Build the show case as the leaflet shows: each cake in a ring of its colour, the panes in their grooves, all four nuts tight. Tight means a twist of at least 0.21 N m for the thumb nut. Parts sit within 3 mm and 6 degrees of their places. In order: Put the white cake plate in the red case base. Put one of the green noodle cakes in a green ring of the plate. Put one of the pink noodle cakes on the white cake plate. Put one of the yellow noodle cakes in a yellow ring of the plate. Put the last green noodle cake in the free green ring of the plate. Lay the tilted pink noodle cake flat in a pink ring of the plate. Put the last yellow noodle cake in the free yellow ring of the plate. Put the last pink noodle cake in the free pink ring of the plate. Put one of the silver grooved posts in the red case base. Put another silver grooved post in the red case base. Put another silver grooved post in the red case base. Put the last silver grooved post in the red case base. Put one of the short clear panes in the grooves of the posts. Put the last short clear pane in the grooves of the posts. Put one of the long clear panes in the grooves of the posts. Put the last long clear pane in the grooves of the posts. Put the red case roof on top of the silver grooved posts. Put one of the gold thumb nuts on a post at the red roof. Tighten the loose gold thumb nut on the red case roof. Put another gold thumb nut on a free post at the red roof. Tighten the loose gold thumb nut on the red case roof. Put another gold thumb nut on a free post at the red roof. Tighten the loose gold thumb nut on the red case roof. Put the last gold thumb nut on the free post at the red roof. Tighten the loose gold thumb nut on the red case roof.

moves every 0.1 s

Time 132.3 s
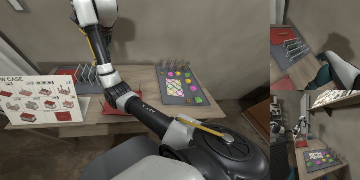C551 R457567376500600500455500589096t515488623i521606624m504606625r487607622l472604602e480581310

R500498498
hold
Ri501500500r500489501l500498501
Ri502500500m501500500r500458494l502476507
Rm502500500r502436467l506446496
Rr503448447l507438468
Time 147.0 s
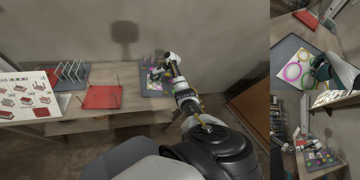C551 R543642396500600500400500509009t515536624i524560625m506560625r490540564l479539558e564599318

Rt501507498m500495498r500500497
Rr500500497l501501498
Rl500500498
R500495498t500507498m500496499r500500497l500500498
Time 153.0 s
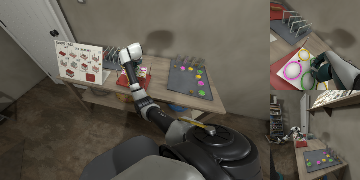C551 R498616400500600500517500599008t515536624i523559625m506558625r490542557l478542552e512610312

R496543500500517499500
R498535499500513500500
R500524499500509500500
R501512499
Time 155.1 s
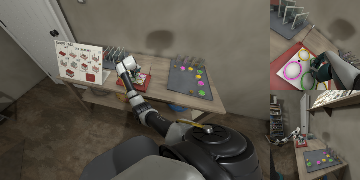C551 R497633402504600502530497595008t515536624i523559625m506558625r490542557l478542552e510614306

hold
hold
R500500498501499499500
R501503498
R501506498501499499500
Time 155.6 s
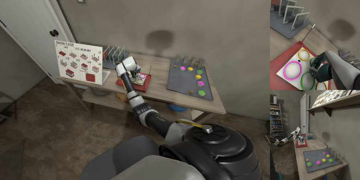C551 R498634402505600503529496596008t515536624i523559625m506558625r490542557l478542552e510615305

R500506499
R499506499
R499505498
R500503498
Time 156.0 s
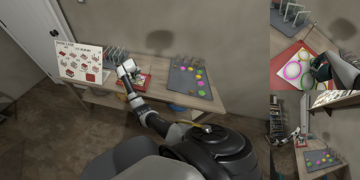C551 R498637402505600503528495596008t515536624i523559625m506558625r490542557l478542552e510616304

R500500498
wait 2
Rt500503500i500498500m500498499
Rt500499500i500499500m500499500
Rt500498500i500502500m500502500
Rt500496500i500504500m500504500
Rt500494500i500507500m500508500r500500502l500500502
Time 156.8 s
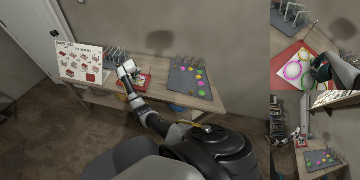C551 R498638402505600503528495596012t515533624i523561625m506560625r490542557l478542552e511616304

Rt500494500i500507500l500498504
Ri500507500m500504500r500498506l500499503
Ri500503500r500498505l501498504
R500492499i500499500r500499504l501499504
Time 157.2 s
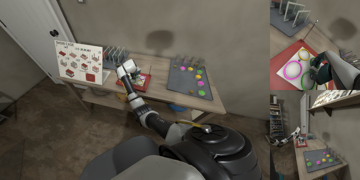C551 R498638402505600503528495596025t515528624i523569625m506567625r490541562l478540556e511616304

R500482499r500500502l501499503
R501472496t500487500i500511500m500512500r500500502
R502467491500499500500t500481500i500518500m500519500l500500501
R502468488500498500500
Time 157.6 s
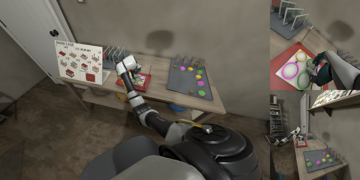C551 R498629400505600503528495596044t515518624i524577625m506577626r490540565l479539559e510615305

R503475488500497500500i500508500r500500501
R502484491
R501492495
hold
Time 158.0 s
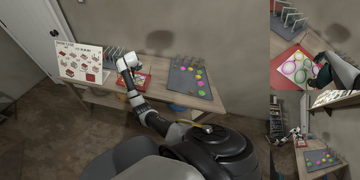C551 R499622397505600504526495597062t515509624i524585625m506586625r490540566l478539560e510615305

hold
R500498499
R500493500e501494502
R500485500e501485501
R499476499e501476500
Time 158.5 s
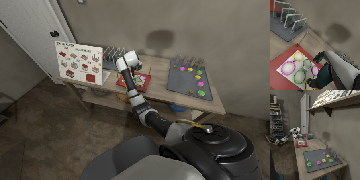C550 R499621398505600503526496597062t515509624i524585625m506586625r490540566l478539560e509614306

R499472498e501472500
R499471498e500472501
R500475499e501475500
R500478499e501476500
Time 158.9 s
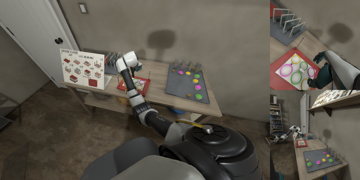C549 R498620400505600503526495597062t515509624i524585625m506586625r490540566l478539560e508613309

R500480499e502477498
R499479499e501476499
R499479498e501477499
R499483498e502479498
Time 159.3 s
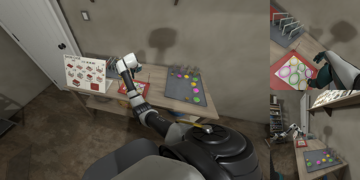C548 R497621402505600503526496597062t515509624i524585625m506586625r490540566l478539560e507613310

R500491498e502485498
hold
hold
hold
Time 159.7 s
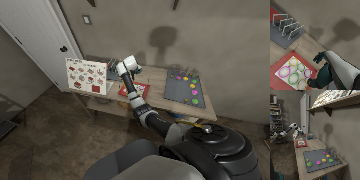C548 R496624403505600503526496597062t515509624i524585625m506586625r490540566l478539560e508614309

R499497499500500500500
hold
B500499497
B502492486
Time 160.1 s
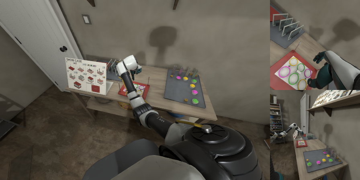C548 R496624403505600503526496597062t515509624i524585625m506586625r490540566l478539560e508613310

B504482469
R503499501500500500500 B506474455
B506473453
B505478463
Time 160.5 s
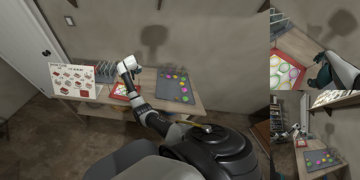C548 R497624403505600503526496597062t515509624i524585625m506586625r490540566l478539560e508613310

B503489481
hold
hold
hold
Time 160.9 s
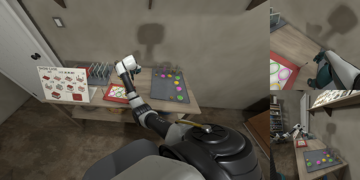C548 R495624402505600503525496597062t515509624i524585625m506586625r490540566l478539560e505613308

hold
hold
hold
hold
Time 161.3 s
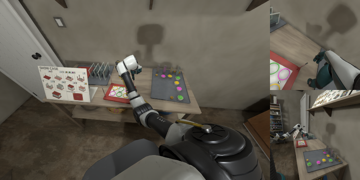C548 R497624403505600503526496597062t515509624i524585625m506586625r490540566l478539560e507613309

hold
R512502495500504500500
R529507492501509501500
R544511490501513501500
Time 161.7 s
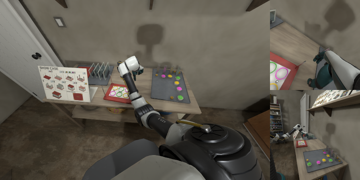C548 R502625402505600503531496595062t515509624i524585625m506586625r490540566l478539560e512616309

R550513488501516501500
R552514487501517501500
R550515485500517501500
R549514486500516501500
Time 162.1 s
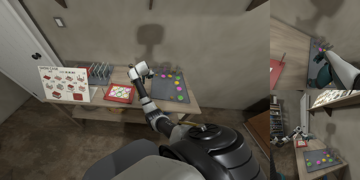C548 R522632397504600503552495585062t515509624i524585625m506586625r490540566l478539560e526622305

R550515487500517501500
R551514487500517500500
R551513486500518500500
R550513485500518501500
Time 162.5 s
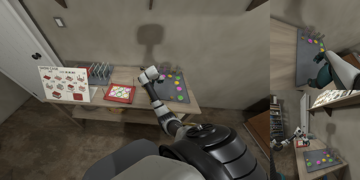C548 R544639392503600503572496570062t515509624i524585625m506586625r490540566l478539560e544624302

R549513485500518501500
R549512486499518500500
R549511487499518500500
R550511488499518501500
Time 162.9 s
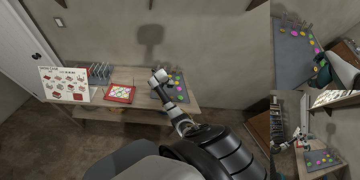C548 R562644387502600501586497552062t515509624i524585625m506586625r490540566l478539560e561621298

R552511489500518501500
R553511489500517500500
R553511489500517500500
R550512488500516501500
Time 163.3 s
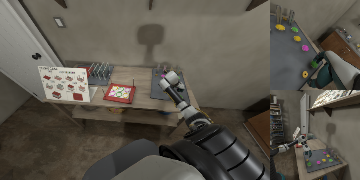C548 R586650382501600501597499526062t515509624i524585625m506586625r490540566l478539560e577614296

R547513489500515501500
R534515492500511500500
R520514495499507500500
R507509498
